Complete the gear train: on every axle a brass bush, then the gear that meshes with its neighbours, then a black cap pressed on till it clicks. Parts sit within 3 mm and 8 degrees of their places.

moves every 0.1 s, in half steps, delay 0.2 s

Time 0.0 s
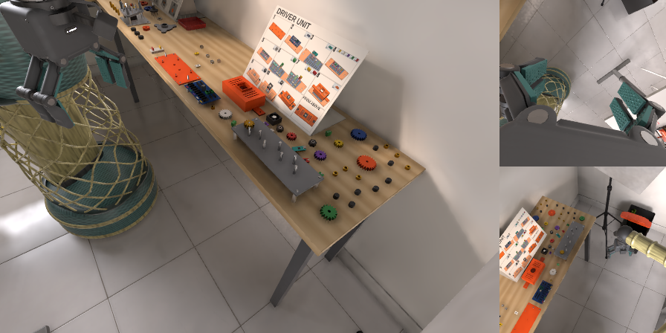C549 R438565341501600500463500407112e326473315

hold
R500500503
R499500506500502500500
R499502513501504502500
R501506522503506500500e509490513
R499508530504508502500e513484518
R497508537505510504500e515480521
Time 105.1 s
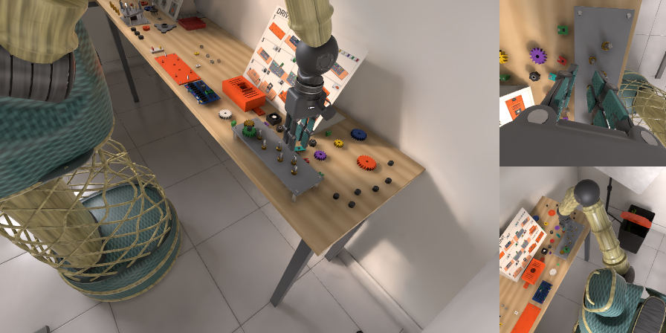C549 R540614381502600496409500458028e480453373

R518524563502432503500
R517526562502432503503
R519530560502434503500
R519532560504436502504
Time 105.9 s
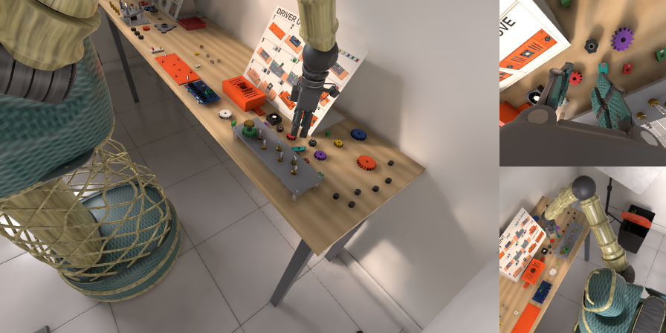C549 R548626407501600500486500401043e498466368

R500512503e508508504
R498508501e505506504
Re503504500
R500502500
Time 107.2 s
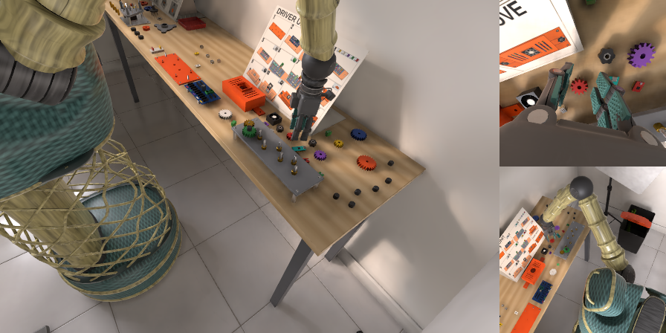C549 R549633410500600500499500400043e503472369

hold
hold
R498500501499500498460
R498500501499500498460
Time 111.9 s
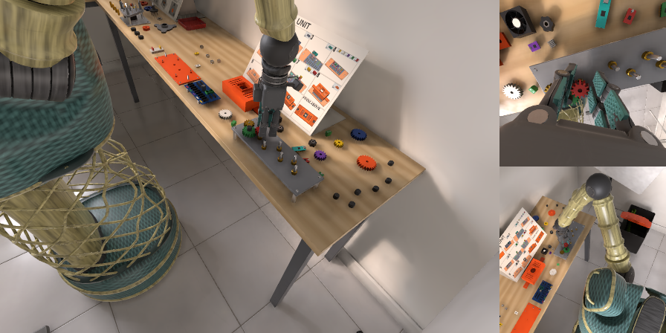C549 R520618395501600500507500400032e481452358

R500514500
R500512500
R500508500
R500502500500500500500
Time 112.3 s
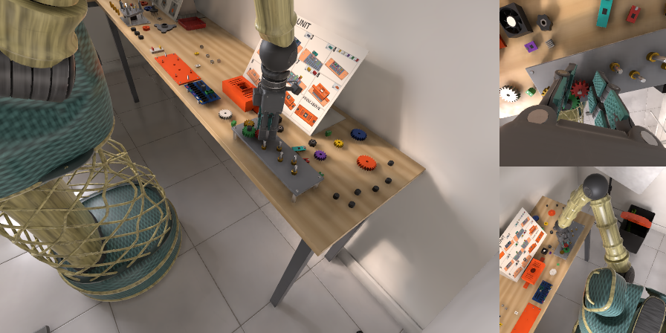C549 R520621395500600500507500400032e483454361

hold
hold
R500502500500500500510
R500502500500500500509
hold
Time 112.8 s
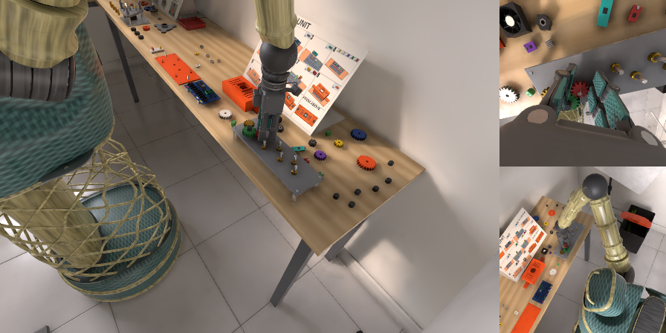C549 R520621395500600500507500400032e484454361

hold
hold
R498498501
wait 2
R500480500e488492479
R504462499500500500504e477484465
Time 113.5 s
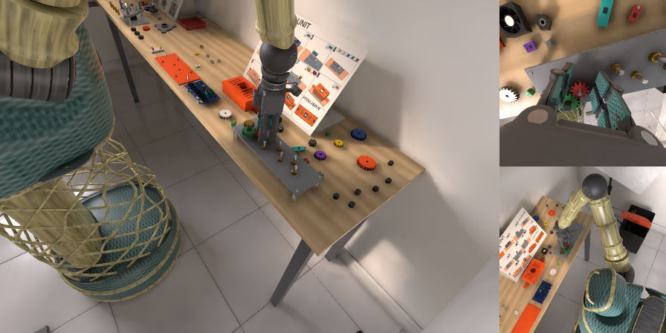C549 R520622395500600500507500400041e484454361

R533460494500506500500e489492461
R566472492500510500505e509508464
R591492489498512501500e531524471
R600506485498514501504
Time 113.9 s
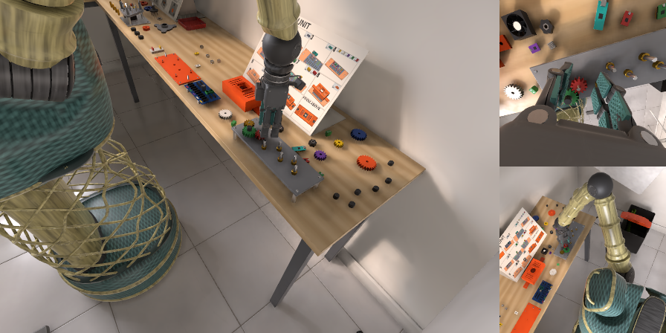C549 R523615394501600500506500400045e481452355

R602512483500516500500
R601514486502516499504
R601516486500514497500
R601516486499514498505
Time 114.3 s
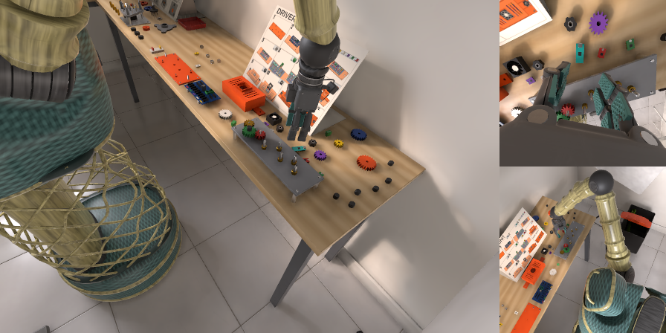C549 R544615391499600500495500400053e490459350

R601516486499516498500e546548496
R601516486499516498504
R601516486500514497500
R601514489500514497504
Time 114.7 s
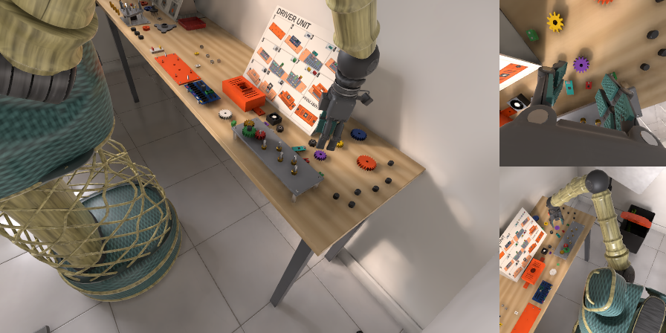C549 R566619388499600500484500401062e500469348

R601516486500514497500
R599520487500514497504
R595524488502514499500
R585528488500512500500
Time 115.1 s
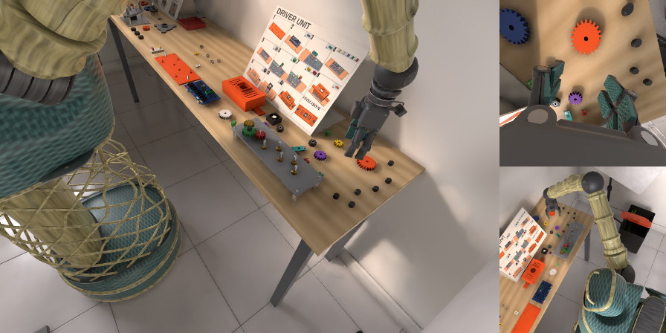C549 R591623385499600500472500404073e513485350

R554532493499508498500e532550507
R524530500500506497500
R506520501
R498510501500500497500
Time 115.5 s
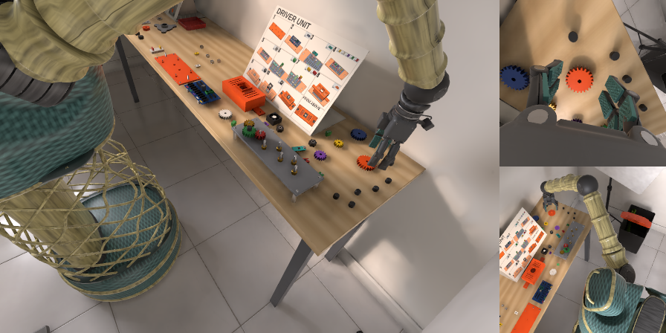C549 R606629383498600500465499406075e519495351

R497506502
hold
hold
hold
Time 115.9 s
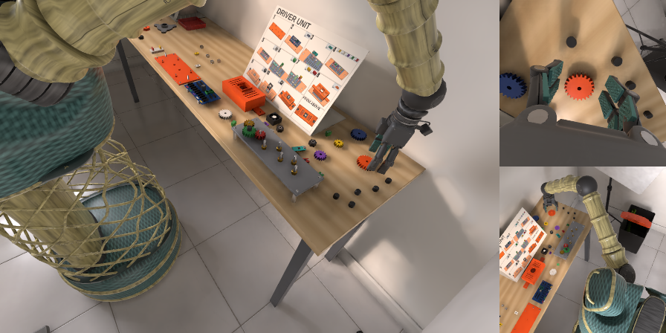C549 R607632383500600500464500407075e521497351

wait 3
R500506500
R500514500
R499516498
R498512501
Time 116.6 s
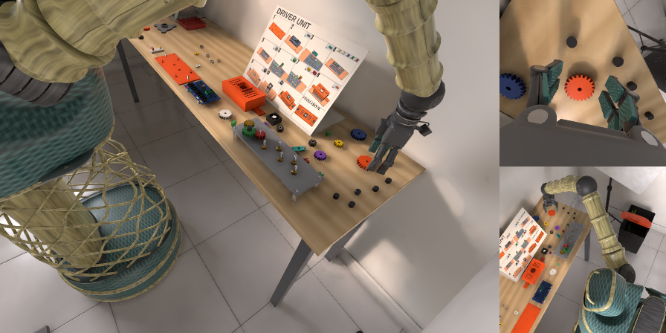C549 R607633383500600500464500407075e521497351

R498506501
hold
hold
R498498501500500500460
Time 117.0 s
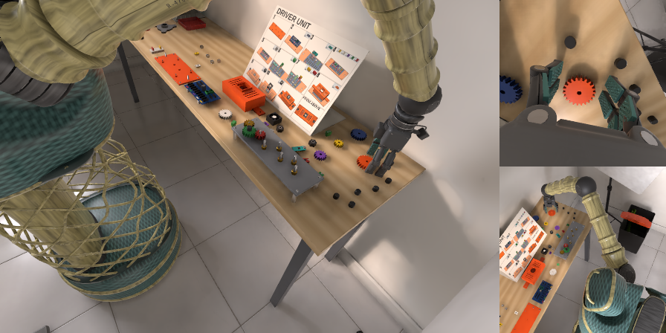C549 R607636383500600500464500407075e522499352

R498498501500500500460
R498498501500500500460
R500500500500500500490
R500500500500500500490
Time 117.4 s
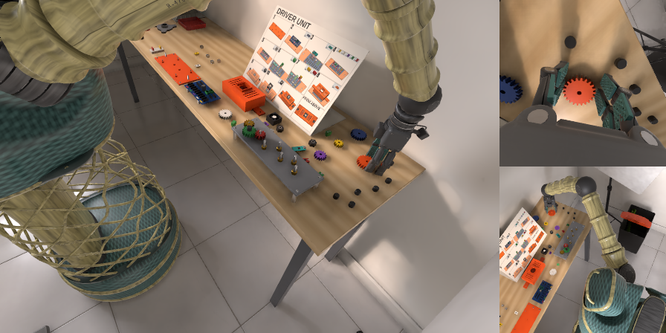C549 R607636383500600500464500407058e522499352

R498500501500500500490
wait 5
R490482500
R477464499
R448454500499502498500
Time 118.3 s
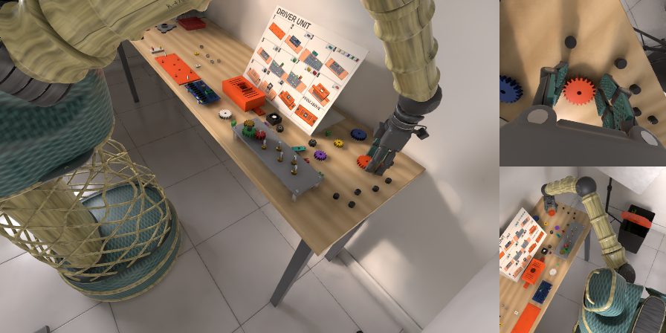C549 R607636383500600500464500407058e522499352

R416456499
R400460501498504501500e447424489
R394462500500504503500
R394468497500504503500
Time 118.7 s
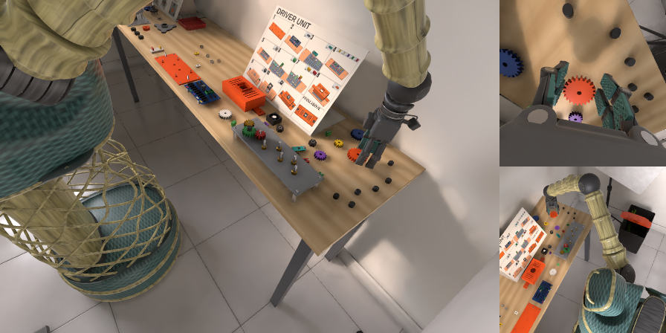C549 R593627382501600500463500407058e515487351

R394470500
R392470501498504501500
R394470500498504501500
R394470500500504503500
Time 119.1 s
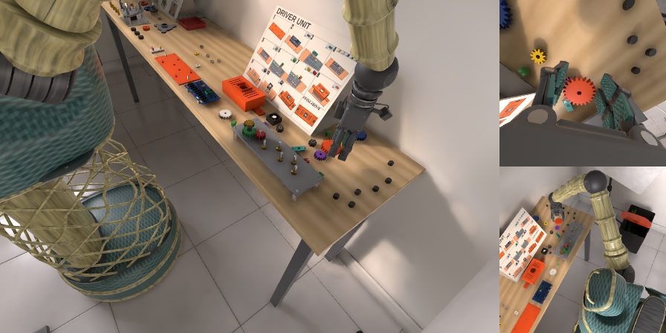C549 R570620382501600500460500408058e502472349

R396470499e439446497
R396470499500502503500e437448499
R394474500498504501500e435450502
R395478502498504501500e439456507
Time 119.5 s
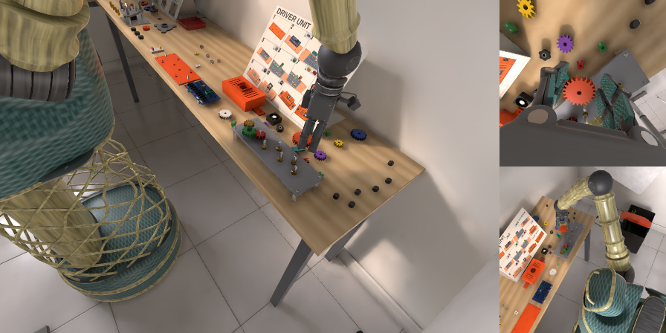C549 R545613382501600500457500410058e485455351

R402486501e447464511
R433504499501502502500e474482512
R464520499e502500513
R487522499e513510508
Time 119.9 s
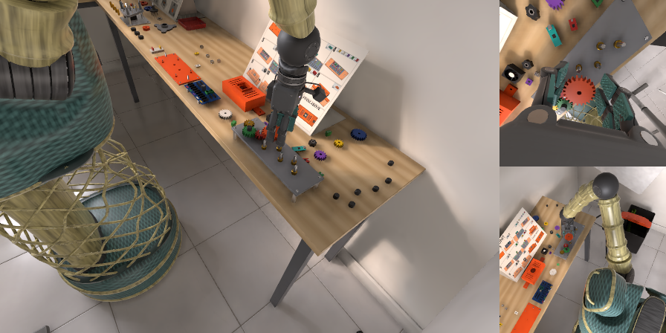C549 R526610382501600500456500410058e475448353

R498516501
hold
hold
hold
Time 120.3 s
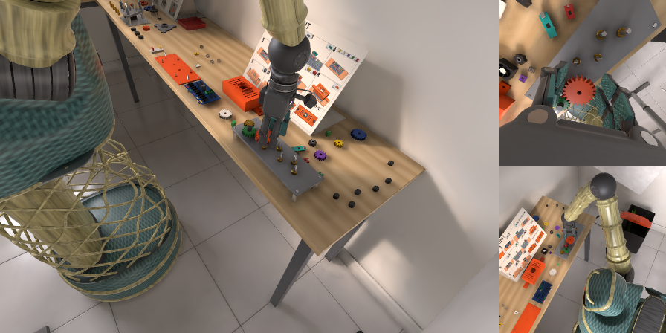C549 R523614382500600500455500411058e476449355

hold
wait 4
R498502501498502501500
R500506503
R501508502
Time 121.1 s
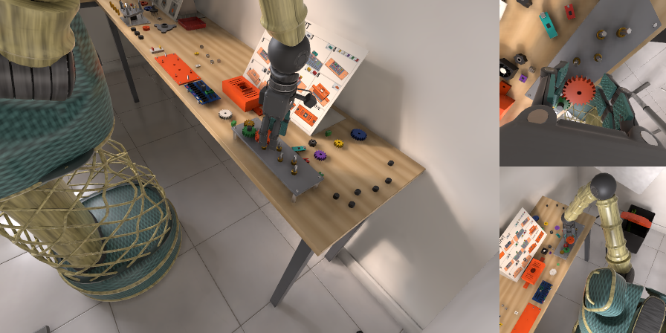C549 R523614382500600500455500411058e476449355

R501506502
R500504500
hold
hold
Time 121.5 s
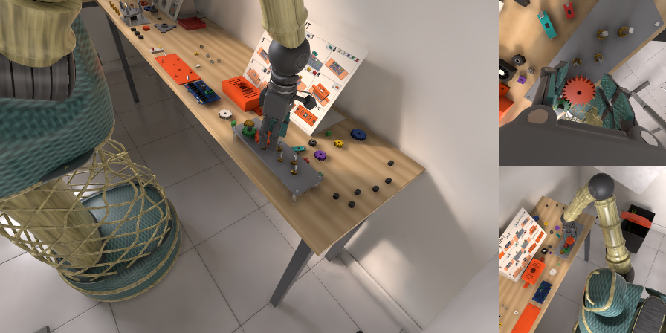C549 R524616382500600500455499411058e478450357

hold
R498502501
R498508501
R500512500
R500516500
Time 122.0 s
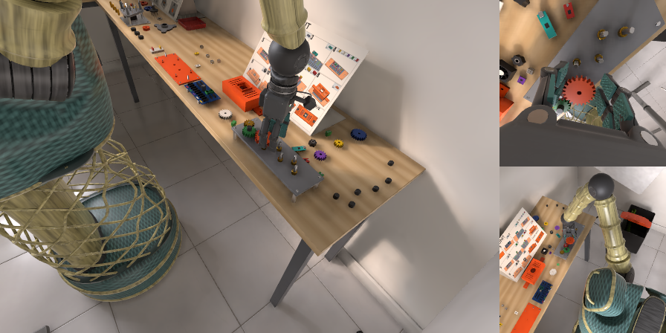C549 R523616382500600500454499411058e478450357

R500516500
R498514501
R498514501
R500512500
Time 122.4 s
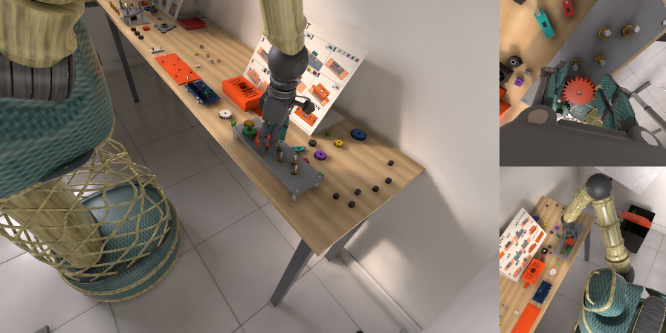C549 R524619382500600500454499411058e481452359

R500508500
hold
hold
R498500501500500500510
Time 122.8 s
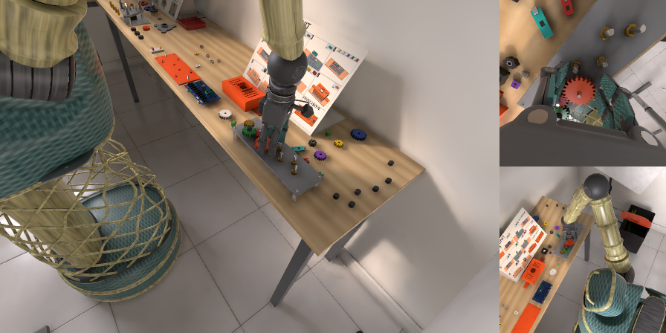C549 R524622382500600500454499411058e483453360

R498500501500500500509
hold
hold
R500500500
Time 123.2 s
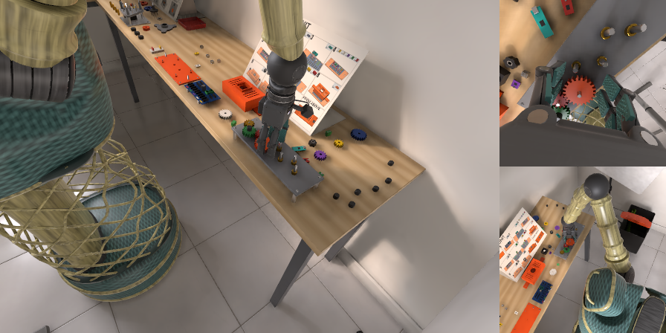C549 R523622382500600500454500411067e483453360

hold
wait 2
R498482501
R503464500500500500497
R527456503
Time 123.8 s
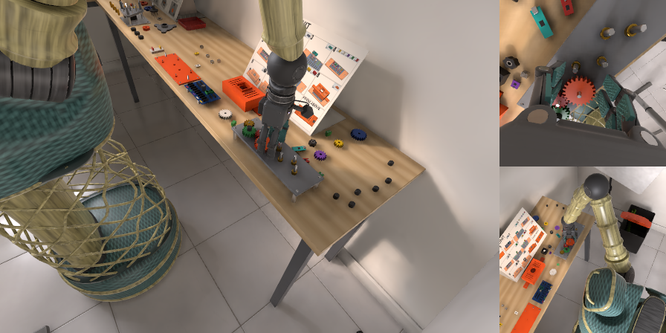C549 R524622382500600500454500411067e483453360

R554460506500502500495e494498472
R577486511e524518482
R590512512500502500500e549536496
R594526514500502500495e561546505
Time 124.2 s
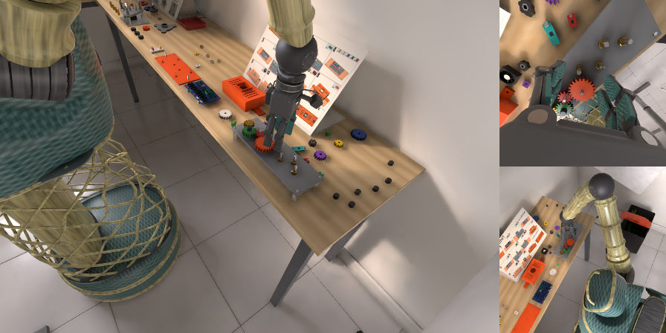C549 R529614383500600500454500411067e479451355

R593532512500502497496e564550506
R591534510500502497500
R589536510
R581540510500502497497
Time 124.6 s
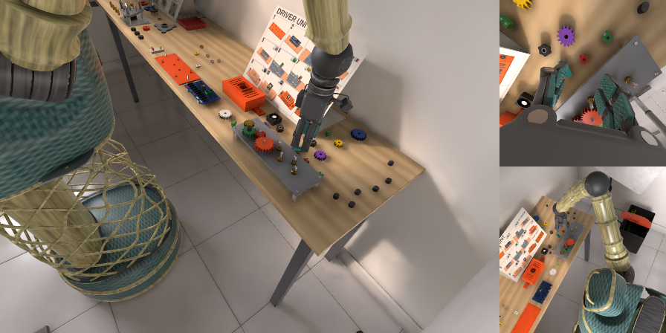C549 R549618385499600500453499412058e491460355

R569542510
R542538507
R517532503
R503520500
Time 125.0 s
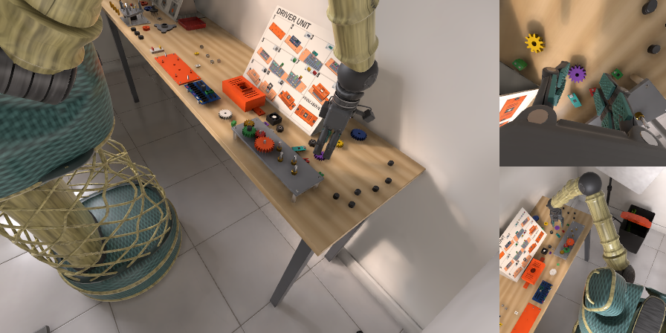C549 R567627387499600500451499413055e503472357

R498510501500500500500
hold
R498500501
hold
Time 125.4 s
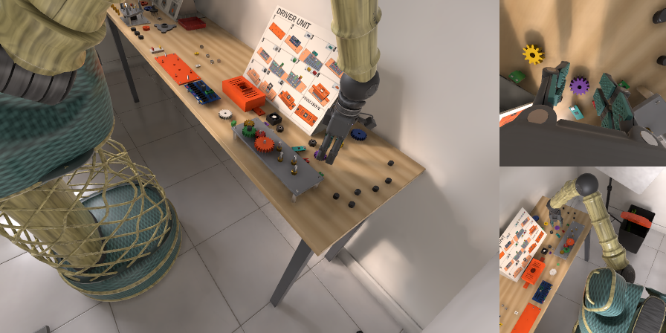C549 R570632387500600500451500413055e507476359

hold
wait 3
R498508501
R497516502
R498518501
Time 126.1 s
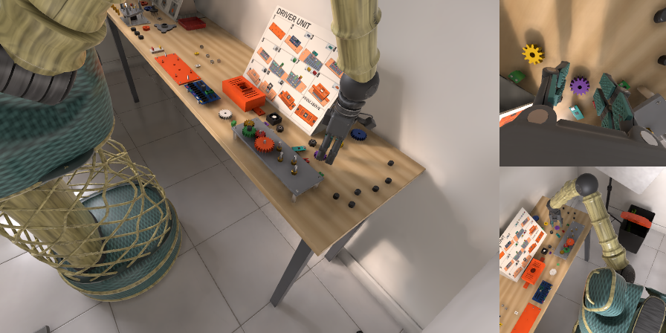C549 R569632388500600500451500413055e507476359

R498514501
hold
hold
R500498500502500499460
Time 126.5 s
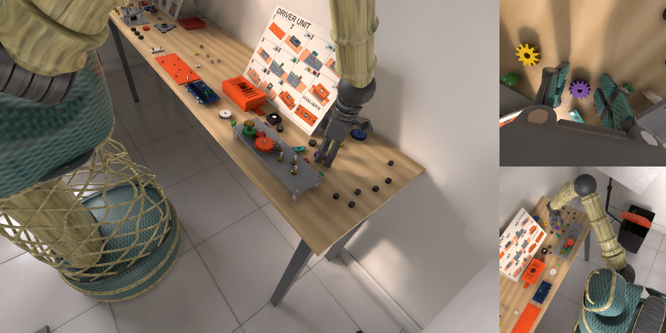C549 R569636388500600500451499413055e508478360

R500500500502500499460
R499500498500500500460
R498498501498500501463
hold
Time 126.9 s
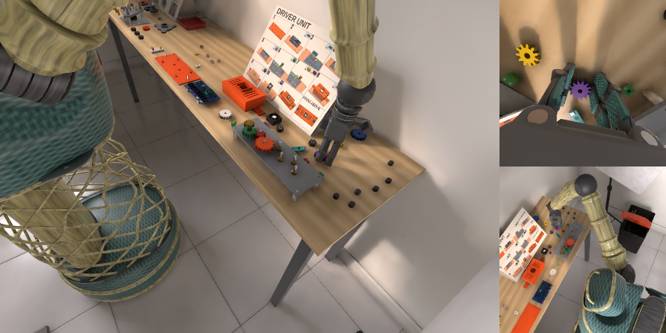C549 R569636388500600500451500413037e509478359

hold
hold
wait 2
R494482499500494500500e489488485
R484462499500488500500e478474476
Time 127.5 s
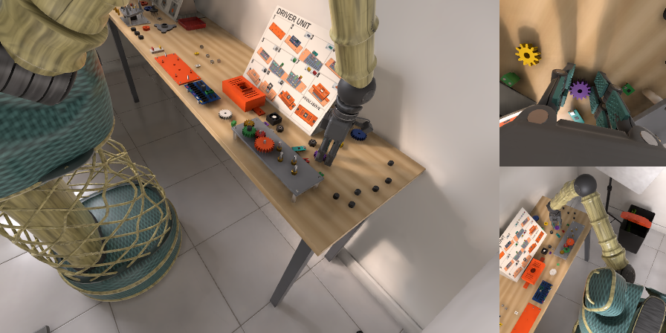C549 R569636388500600500451500413037e509478360

R462448495500480500500e463458470
R442442495500470500500
R431444493500464500500
R427448491498464501500
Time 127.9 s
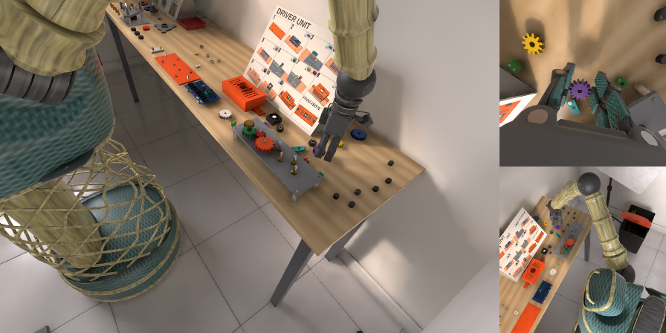C549 R564628387500600500462500407037e501470354

R427452491498464501500
R424452493498464501500
R423456492500466503500e446462455
R425466492500468503500e453470455
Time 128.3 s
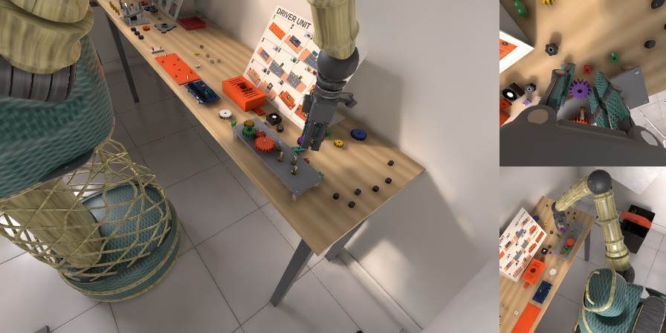C549 R550618386501600500485500401037e492461348

R448492493500476503500
R472514496498486501500
R490520500
R497512502
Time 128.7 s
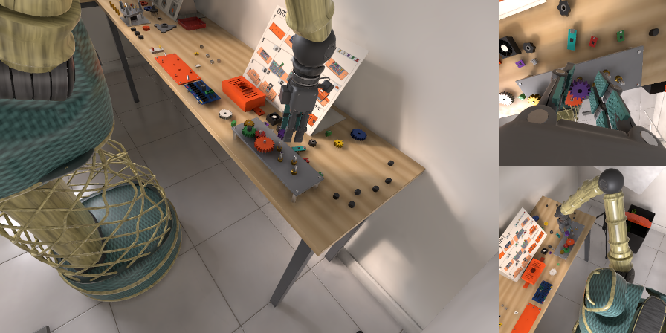C549 R535611384500600500508500400037e482455341

R498504501
hold
hold
hold
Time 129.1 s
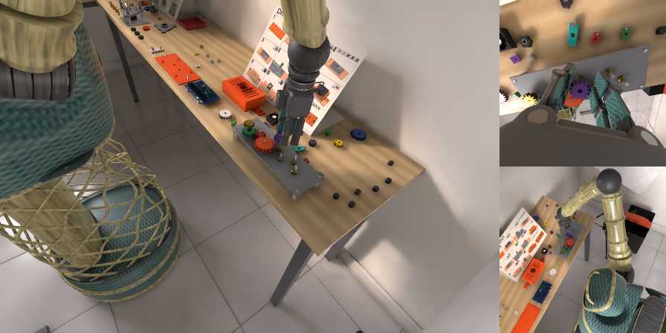C549 R534614384500600500510500401037e484455343

hold
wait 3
R501504502
R502510503
hold
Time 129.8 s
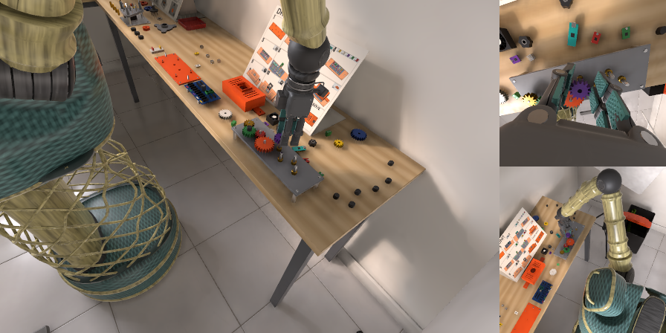C549 R534614384500600500510500401037e484456343

R501502502502498499500
hold
hold
R498500501
